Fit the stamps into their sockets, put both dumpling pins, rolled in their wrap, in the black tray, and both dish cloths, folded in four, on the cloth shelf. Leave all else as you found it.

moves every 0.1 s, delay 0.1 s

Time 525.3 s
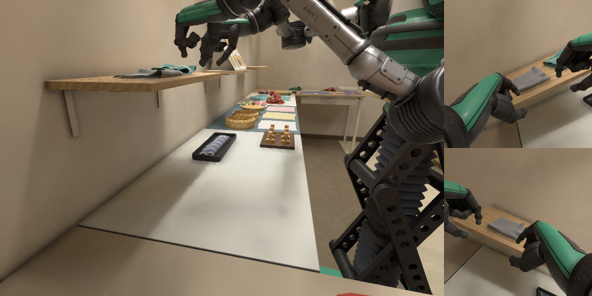C519 R494496429458587474410462520019t515523624i515570626m506544574r490540566l479539560e570475515 L485496396476587543589537473018t515477624i515430625m506457574r490459566l479461559e577514336

R515494504500500497500 L510493490499501498500
R513493503499500497500 L510493489499500497500
R512493503499500497500 L510494489500500497500
R511494504 L509495490500500497500
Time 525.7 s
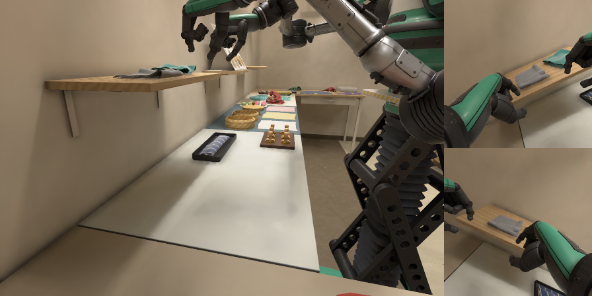C519 R500494430461588473408466521019t515523624i515570626m506544574r490540566l479539560e572473518 L489493392479589542590534473018t515477624i515430625m506457574r490459566l479461559e578513333

R509495504500500498500 L507496492
R507496503 L505497495499500499500
R504498502 L503497497
R502499501 L502498499
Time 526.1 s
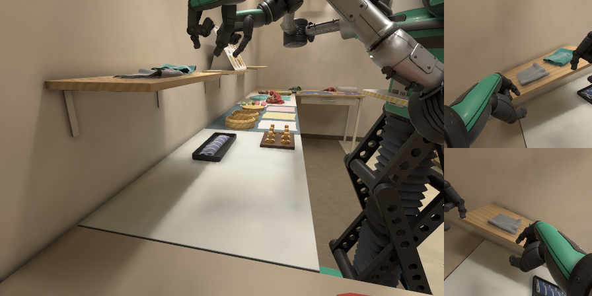C519 R504491432464589472407469521019t515523624i515570626m506544574r490540566l479539560e573473520 L493492388482589541591531473018t515477624i515430625m506457574r490459566l479461559e579512330

hold
hold
R500500502t500499500i499501500 L499500502500500499500t500501500i500498500
R500500505500500501500 L499499506
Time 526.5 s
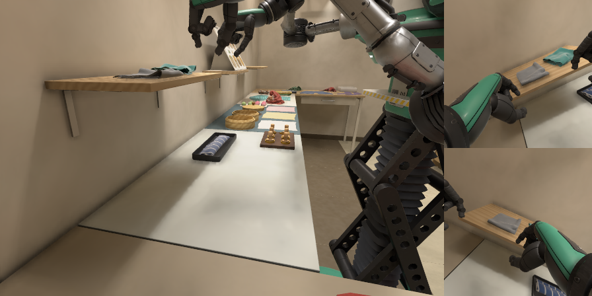C519 R505491432464589472407469521019t515523624i515570626m506544574r490540566l479539560e573473520 L493491388482589541591531473018t515477624i515430625m506457574r490459566l479461559e579512330

R500501510500499502500i500501500 L498498512500499498500
R500501515501498503500 L496497517499499497500
R500501520501498505500 L495496523499499496500
R500501523501498506500e519499520 L494497527499498496500
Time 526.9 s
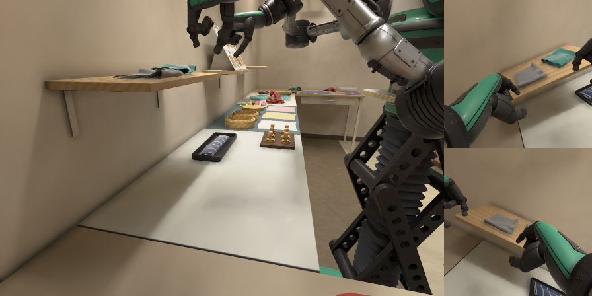C519 R505491437461588473408465519020t515522624i515571626m506544574r490540566l479539560e576473524 L492491394485590540592527473020t515477624i515428625m506457574r490459566l479461559e575511332

R500501525501498506500 L494496529499498496500
R500501525501498506500 L495495530499498495500
R500502524501497506500 L495494530499498495500
R500501524501497506500 L494494530499498495500
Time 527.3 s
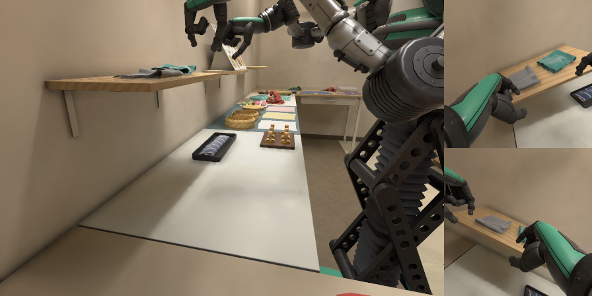C519 R504492448454584473411456515020t515522624i515571626m506544574r490540566l479539560e585473533 L489489407491592539595520475020t515477624i515428625m506457574r490459566l479461559e567507340

R501502524501498506500 L494495529499498495500
R500503525501498506500 L494496528499498495500
R498503524501498506500 L494497528499498496500
R495504523501498506500 L494498528499498496500
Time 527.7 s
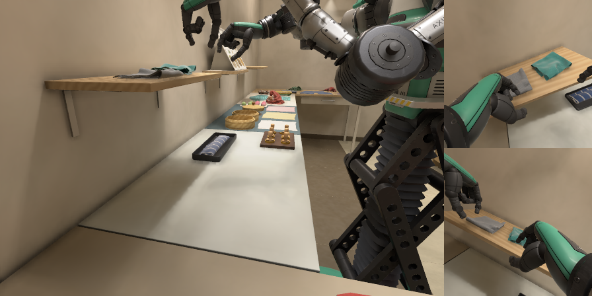C519 R504493459447580472415448511020t515522624i515572626m506544574r490540566l479539560e596474540 L486487419497593537597512478020t515477624i515428625m506457574r490459566l479461559e559502350

R492505521501498506500 L493499528499498496500
R491505518501498505500 L492501528499497495500
R491505516501498505500 L491503529499497495500e490486521
R491504516501498505500e509499504 L489503530500498496500e489480515
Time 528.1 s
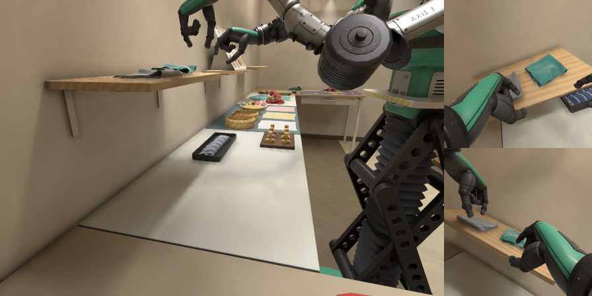C519 R500495467442576472419441508020t515522624i515572626m506544574r490540566l479539560e603475544 L483487431503594535598504481020t515477624i515428625m506457574r490459566l479461559e554497361

R490505515500498505500e506500503 L489503529500498496500e489476511
R488505514500499505500e504502501 L489503527500498496500e491478515
R488507514500499505500 L490506527500498496500e494483521
R488506515501498505500 L490507528500497496500
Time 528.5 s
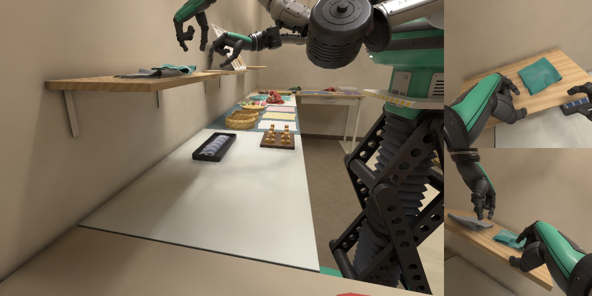C519 R495497474437572471424435505020t515522624i515572626m506544574r490540566l479539560e606475545 L479489444508593535599497484020t515477624i515428625m506457574r490459566l479461559e550488368

R489506515501498505500 L490507527500497496500
R488505514500499505500 L490507524499498496500
R484505510500499504500 L492508519
R481504506500499503500 L495510515500499499500
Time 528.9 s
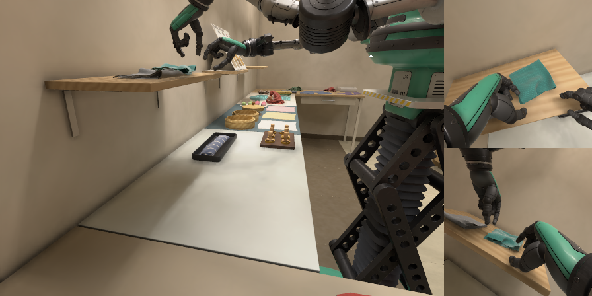C519 R489500480433567470429430503020t515522624i515572626m506544574r490540566l479539560e607478545 L474493455514593534599490487020t515477624i515428625m506457574r490459566l479461559e548481379

R480503503500500502500 L497511510e500495505
R482503502 L498509506e499496499
R487502501 L498506502
R493502501 L500504502
